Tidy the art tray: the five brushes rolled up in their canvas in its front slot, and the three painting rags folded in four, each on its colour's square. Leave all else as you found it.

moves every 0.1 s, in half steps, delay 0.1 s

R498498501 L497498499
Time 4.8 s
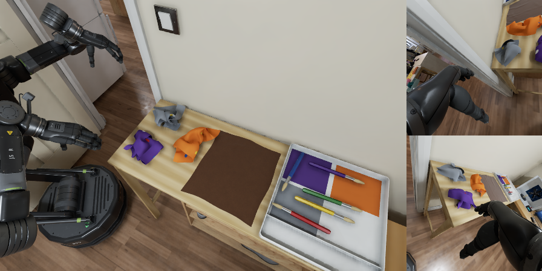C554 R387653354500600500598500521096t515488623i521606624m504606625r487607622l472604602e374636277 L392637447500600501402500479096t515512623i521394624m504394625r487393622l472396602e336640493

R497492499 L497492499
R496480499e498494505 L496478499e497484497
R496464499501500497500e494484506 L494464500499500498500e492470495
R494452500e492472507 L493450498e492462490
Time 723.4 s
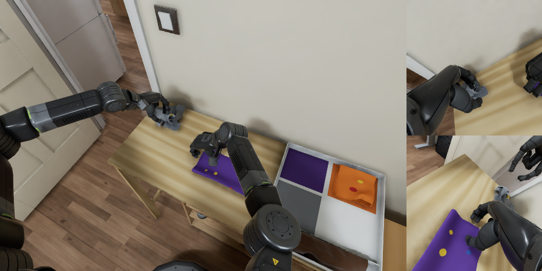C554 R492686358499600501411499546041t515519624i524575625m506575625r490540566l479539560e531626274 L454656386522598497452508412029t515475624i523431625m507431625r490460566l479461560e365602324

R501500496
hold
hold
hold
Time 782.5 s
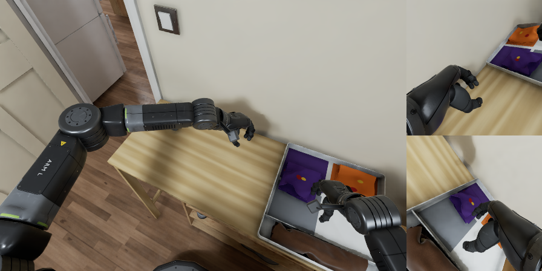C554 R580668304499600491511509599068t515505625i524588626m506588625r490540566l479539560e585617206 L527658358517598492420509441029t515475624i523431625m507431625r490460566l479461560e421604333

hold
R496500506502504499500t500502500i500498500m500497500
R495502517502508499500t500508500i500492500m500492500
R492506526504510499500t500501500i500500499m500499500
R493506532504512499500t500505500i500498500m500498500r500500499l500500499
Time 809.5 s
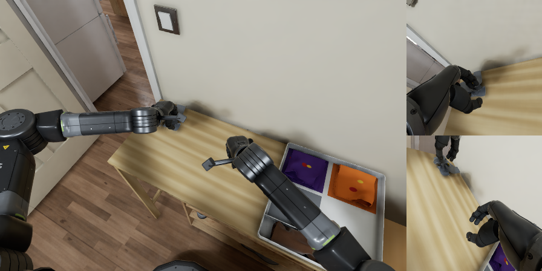C554 R516658340499600507491493599025t515527625i524567625m506567626r490540566l479539559e568621249 L463660383511598517497518402030t515476624i524430626m506430626r490460566l479461560e381605330

R471494521502498499500 L467500527505480502500
R479494512502498499500 L477498519505484502500
R491498503
L499496498
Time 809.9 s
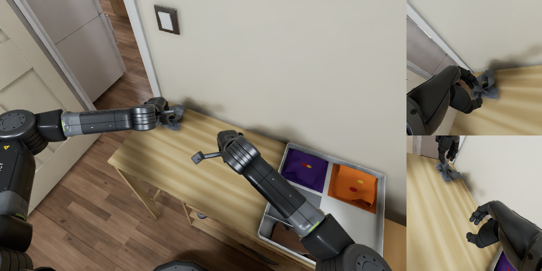C554 R510657344499600508489492599026t515526624i524567625m506567626r490540566l479539559e563620255 L456660389506597522511521403030t515476624i524430626m506430626r490460566l479461560e380605330

L501496497
hold
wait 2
R503498497 L503498497
L504496494
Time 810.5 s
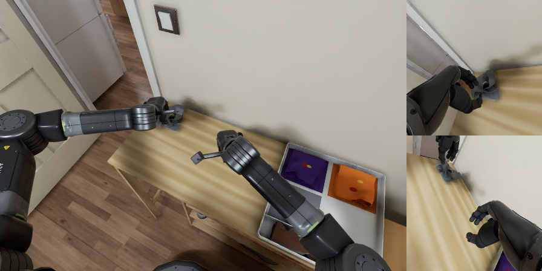C554 R510657344499600508489492599026t515526624i524567625m506567626r490540566l479539559e563620255 L456660389506597522511521403030t515476624i524430626m506430626r490460566l479461560e380605330

hold
hold
hold
L503502503500494500500t500498500i500503500m500503500
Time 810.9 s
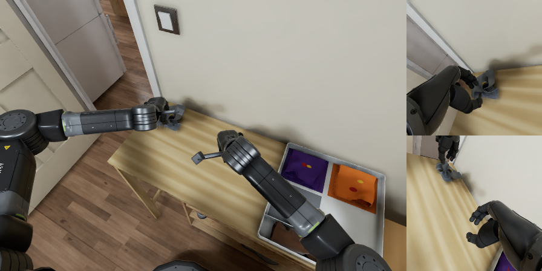C554 R511658344499600508489492599026t515526624i524567625m506567626r490540566l479539559e563620255 L456660389506597522510521403030t515476624i524430626m506430626r490460566l479461560e381605330

L505506509499488503500t500497500i500502500m500502500r500500499
L509512512499482504500t501493499i500504499m500504499r500500498l500500498e540500511
L509514514499476504500t500500501i500501500m500501500r499500500l500500499
L509514514498476505500t500496499i500504499m500503499r500500499
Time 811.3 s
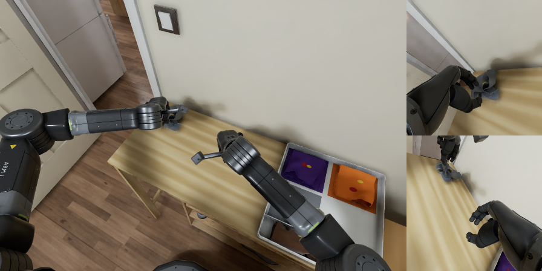C554 R511658344499600508489492599026t515526624i524567625m506567626r490540566l479539559e563620255 L457662391503598522518521404025t515473624i524433625m506433625r490460566l479461559e386606332

L509514514498476505500t500501500i500500501m500500501r500500501l500500501
L509512514499476504500
L509514514499476504500i500499500m500499500
L507514514499476504500t500501501
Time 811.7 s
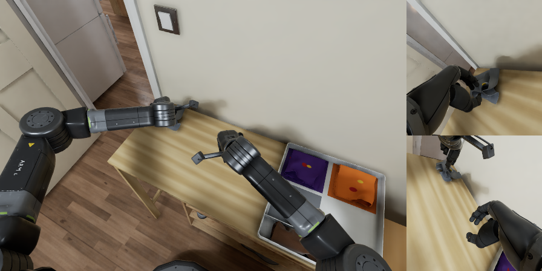C554 R511658344499600508489492599026t515526624i524567625m506567626r490540566l479539559e563620255 L459666395496598520535520408022t515472624i524434626m506434626r490460566l479461559e396608334

L507516514499476504500
L508520516499480503500
L505524515501486502500
L505524513501488502500
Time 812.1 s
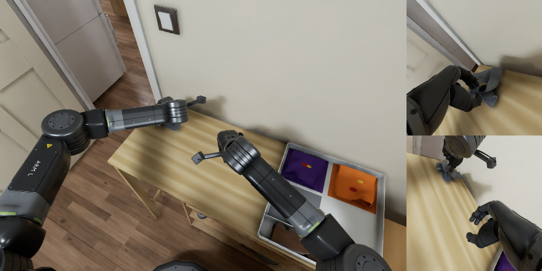C554 R511658344499600508489492599026t515526624i524567625m506567626r490540566l479539559e563620255 L460670398490598517549520415023t515473625i524434625m506434625r490460566l479461560e407611334

L502524512500490500500
L503526509500494500500
L502528506e522512496
L501528502502498499500
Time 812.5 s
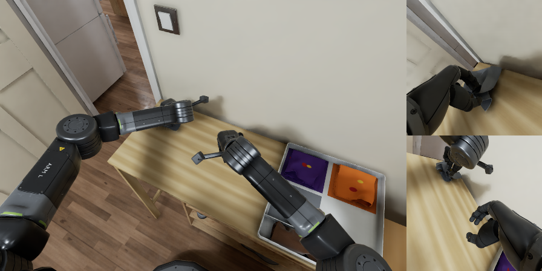C554 R511658344499600508489492599026t515526624i524567625m506567626r490540566l479539559e563620255 L461676402488598516555520419023t515473625i524434625m506434625r490460566l479461560e414615333

L498524501
L498518501
L500510500
L499504498
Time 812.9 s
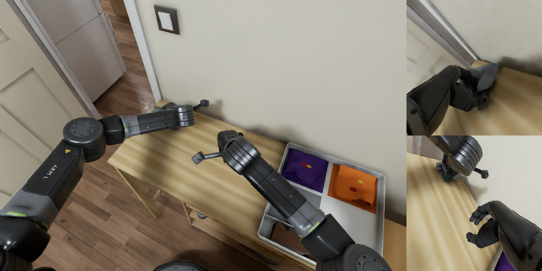C554 R511658344499600508489492599026t515526624i524567625m506567626r490540566l479539559e563620255 L461682403488598517556521420023t515473625i524434625m506434625r490460566l479461560e416617333

L499500498
hold
hold
hold
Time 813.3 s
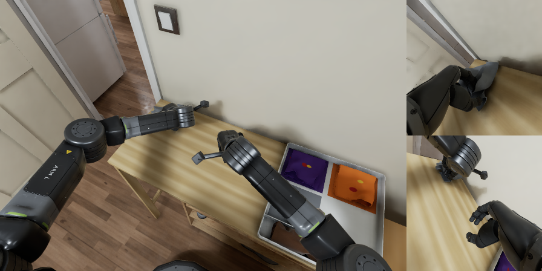C554 R511658344499600508489492599026t515526624i524567625m506567626r490540566l479539559e563620255 L461683403488598517556521420023t515473625i524434625m506434625r490460566l479461560e416618332

hold
hold
L500500500497502499500
L502504499
L502506499497500499500
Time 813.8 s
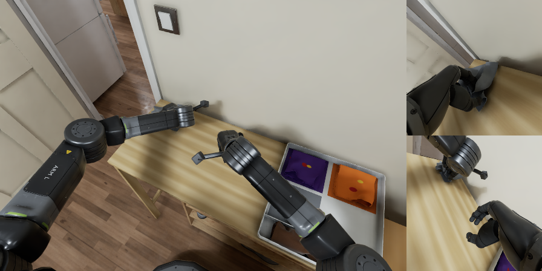C554 R511658344499600508489492599026t515526624i524567625m506567626r490540566l479539559e563620255 L461683403489598516555520419023t515473625i524434625m506434625r490460566l479461560e416618332

L502506499497500499500
hold
L499498498499500498500
hold
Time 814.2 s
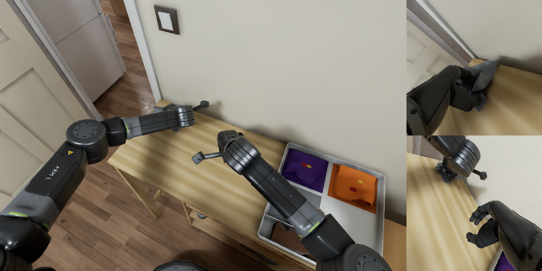C554 R511658344499600508489492599026t515526624i524567625m506567626r490540566l479539559e563620255 L461685403489598514555518419023t515473625i524434625m506434625r490460566l479461560e417619332

hold
hold
Lt500494499i500504500m500504500
hold
Lt500494500i500504500m500504500
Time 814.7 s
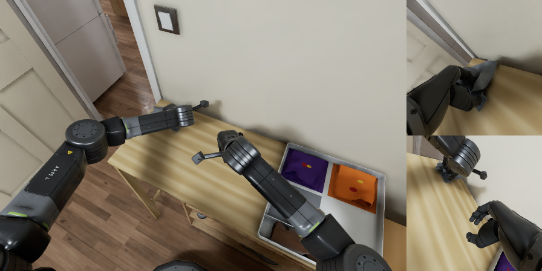C554 R511658344499600508489492599026t515526624i524567625m506567626r490540566l479539559e563620255 L461685403490598514555518419020t515470624i524436625m506435625r490460566l479461560e416619332

Li500504500m500505500
Lt500496500i500504500m500505500
Lt500495500i500504500m500505500
Lt500494499i500505500m500506499
